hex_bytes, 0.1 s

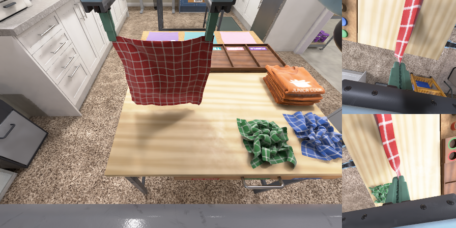R 113 185 435, 0 100 0, 0 0 100, 2. L -175 185 434, 0 100 -1, 0 -1 -100, 2. Base. Head 0 53. Camera 1272, 0 80 61, 100 0 0

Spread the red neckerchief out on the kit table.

800800800800800800FFF800800800800800800FFF800800800800800
